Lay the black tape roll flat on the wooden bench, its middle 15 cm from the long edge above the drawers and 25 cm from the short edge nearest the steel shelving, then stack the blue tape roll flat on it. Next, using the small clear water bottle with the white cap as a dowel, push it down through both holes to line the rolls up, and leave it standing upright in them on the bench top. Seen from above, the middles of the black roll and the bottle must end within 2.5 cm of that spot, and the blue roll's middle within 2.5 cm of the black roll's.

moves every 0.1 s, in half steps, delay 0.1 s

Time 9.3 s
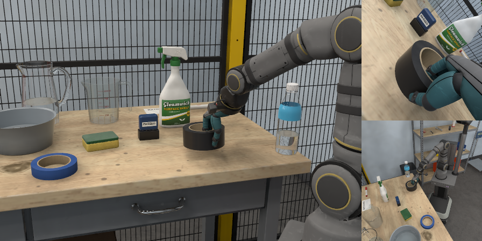C518 R526595500500600501456499590012t513528604i517552605m503553605e576516416

R518508557
R515518548
R511526533
R506530519
R503526510
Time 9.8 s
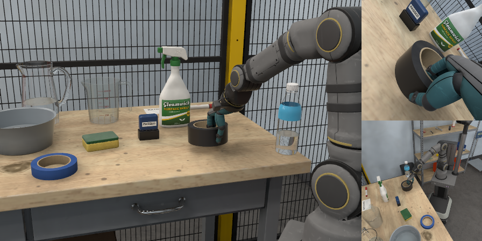C518 R529597509500600501456499590012t513528604i517552605m503553605e572517422

R500520503
R500512500
hold
hold
hold
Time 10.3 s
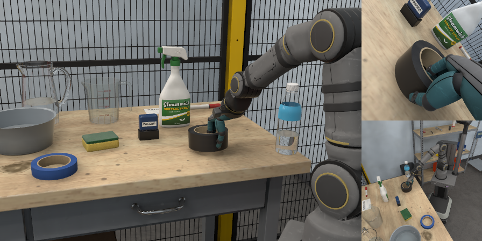C518 R529601510500600501456499590012t513528604i517552605m503553605e571517424

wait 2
R500500500
R500504500
R499508502
R499510502
R499512502
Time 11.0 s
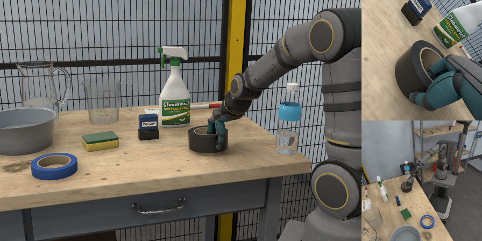C518 R529602510500600502456499590012t513528604i517552605m503553605e571517424

R500512500
R500510500
R500506500
hold
hold
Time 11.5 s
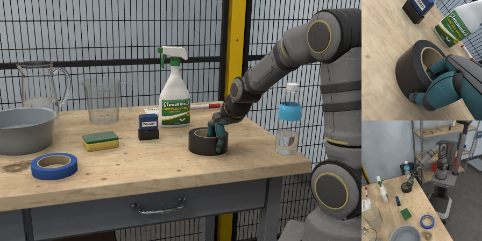C518 R529604510500600502456498590012t513528604i517552605m503553605e570518425

hold
Rt503529486i500478490m501489496
R499500502t501511497i500492498m501496499
Rt500499500i501500500m500501500
Rt500499500i501501500
R500500500t500499500i500502500m499502500
